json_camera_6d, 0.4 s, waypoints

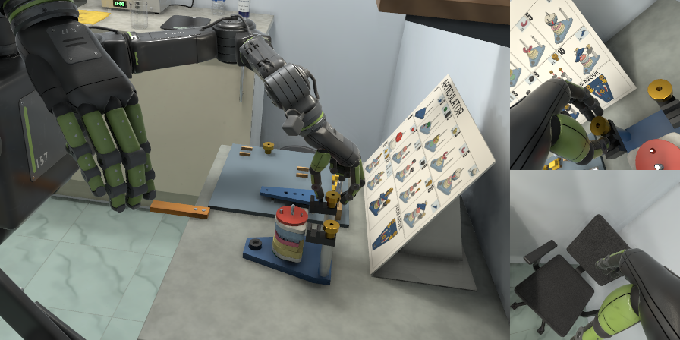R -146 -4 524, -7 87 49, 73 38 -57, 96, tips 15 -12 123, 21 106 124, 4 106 125, -13 107 122, -28 104 102. L 145 45 999, -6 87 49, -99 -12 8, 29, tips 14 -25 124, 24 -69 125, 6 -69 125, -10 -41 63, -22 -40 57. Base. Camera 645, 7 -87 -49
{"right": {"position": [-0.146, -0.004, 0.524], "rotation": [0.683, -0.320, 0.657, 0.727, 0.381, -0.571], "gripper": 0.096, "thumb": [0.015, -0.012, 0.123], "index": [0.021, 0.106, 0.124], "middle": [0.004, 0.106, 0.125], "ring": [-0.013, 0.107, 0.122], "little": [-0.028, 0.104, 0.102]}, "left": {"position": [0.145, 0.045, 0.999], "rotation": [-0.129, 0.483, -0.866, -0.990, -0.120, 0.080], "gripper": 0.029, "thumb": [0.014, -0.025, 0.124], "index": [0.024, -0.069, 0.125], "middle": [0.006, -0.069, 0.125], "ring": [-0.010, -0.041, 0.063], "little": [-0.022, -0.040, 0.057]}, "base": [0.000, 0.000, 0.000]}

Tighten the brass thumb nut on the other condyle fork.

{"right": {"position": [-0.146, -0.003, 0.524], "rotation": [0.683, -0.321, 0.656, 0.727, 0.381, -0.571], "gripper": 0.096, "thumb": [0.015, -0.012, 0.123], "index": [0.021, 0.106, 0.124], "middle": [0.004, 0.106, 0.125], "ring": [-0.013, 0.107, 0.122], "little": [-0.028, 0.104, 0.102]}, "left": {"position": [0.145, 0.046, 0.997], "rotation": [0.625, 0.425, -0.655, -0.778, 0.261, -0.572], "gripper": 0.029, "thumb": [0.015, -0.025, 0.124], "index": [0.024, -0.069, 0.125], "middle": [0.007, -0.069, 0.125], "ring": [-0.010, -0.041, 0.064], "little": [-0.022, -0.040, 0.058]}, "base": [0.000, 0.000, 0.000]}
